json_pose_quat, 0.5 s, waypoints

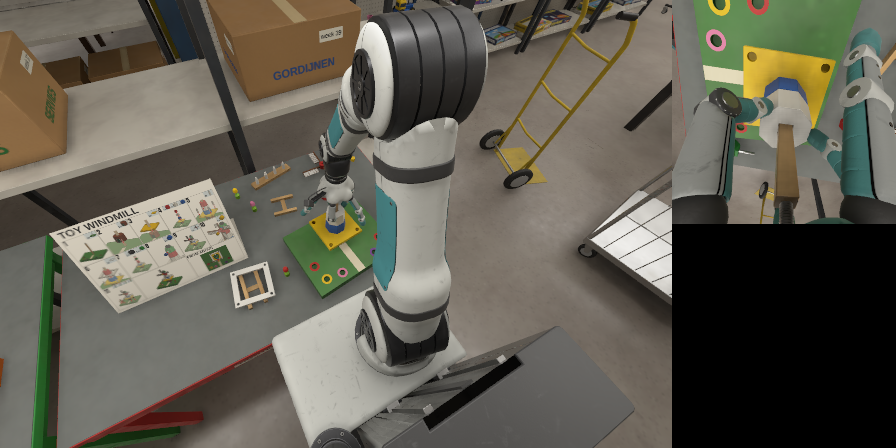R 462 -82 189, 0 1 -100, 78 -62 0, 50, tips 0 -31 146, 94 -30 144, 20 28 146, -20 27 146, -89 -29 145. Base. Camera 5 154 888, 49 -25 -83, -46 -89 0
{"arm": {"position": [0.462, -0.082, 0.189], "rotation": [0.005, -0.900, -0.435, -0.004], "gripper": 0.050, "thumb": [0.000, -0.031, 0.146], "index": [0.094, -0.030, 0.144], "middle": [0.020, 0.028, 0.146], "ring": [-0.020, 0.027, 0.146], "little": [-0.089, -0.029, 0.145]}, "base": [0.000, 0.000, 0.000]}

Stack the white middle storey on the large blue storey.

{"arm": {"position": [0.463, -0.082, 0.187], "gripper": 0.052, "thumb": [0.000, -0.033, 0.146], "index": [0.095, -0.030, 0.144], "middle": [0.021, 0.029, 0.146], "ring": [-0.020, 0.028, 0.146]}}
